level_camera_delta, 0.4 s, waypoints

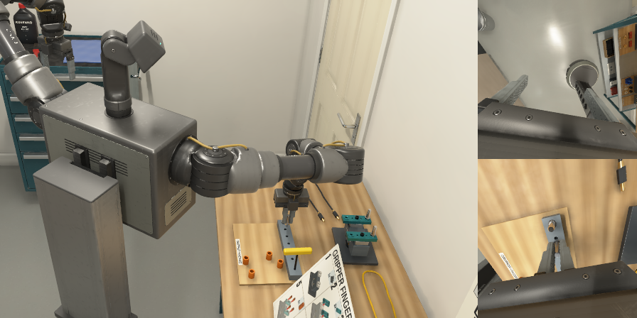R 241 1121 1263, 0 100 0, 100 0 9, 11. L -576 756 1560, 0 100 0, 87 0 -48, 110. Base. Camera 1201, 4 57 82, 100 -6 0

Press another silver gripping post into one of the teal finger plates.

R635445501500500500489 L500500500 B500500500
